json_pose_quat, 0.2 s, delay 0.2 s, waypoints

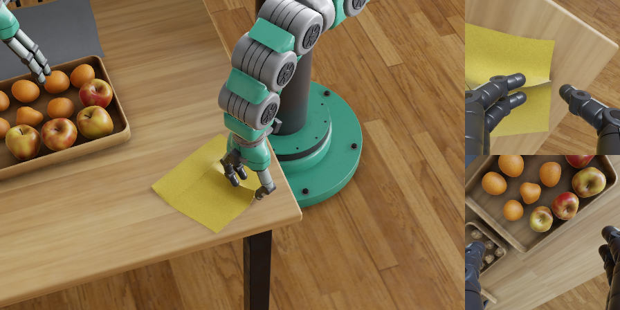R 706 -433 233, 0 0 -100, 9 100 0, 126, tips 0 -75 146, 12 74 147, -12 74 147. L 759 36 44, 0 0 -100, 57 82 0, 37, tips 0 28 145, 12 -27 146, -12 -26 147. Camera 1632 198 1259, -61 -13 -78, -19 98 -2
{"right": {"position": [0.706, -0.433, 0.233], "rotation": [0.000, -0.043, -0.999, 0.000], "gripper": 0.126, "thumb": [0.000, -0.075, 0.146], "index": [0.012, 0.074, 0.147], "middle": [-0.012, 0.074, 0.147]}, "left": {"position": [0.759, 0.036, 0.044], "rotation": [0.002, 0.299, 0.954, 0.000], "gripper": 0.037, "thumb": [0.000, 0.028, 0.145], "index": [0.012, -0.027, 0.146], "middle": [-0.012, -0.026, 0.147]}}

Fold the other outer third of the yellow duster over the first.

{"left": {"position": [0.752, 0.041, 0.042], "rotation": [0.001, 0.297, 0.955, 0.000]}}
